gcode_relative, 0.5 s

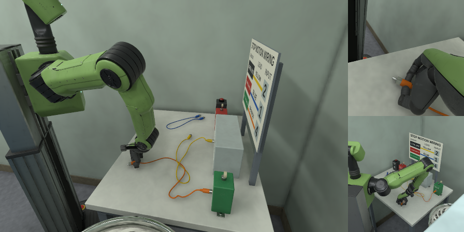R 291 -233 856, -15 -1 -99, -4 100 0, 2, tips 18 34 106, 19 57 108, 7 43 69, -10 40 61. Base. Camera 237 -893 1406, 30 84 -45, 94 -35 -2

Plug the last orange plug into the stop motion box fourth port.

G91 G1 X0.0 Y0.0 Z0.0 A0.0 B0.0 C0.0 S0.3
M100 (thumb) -0.3 1.0 0.0
M100 (middle) 0.0 0.1 -3.3
M100 (ring) 0.0 1.2 -4.4
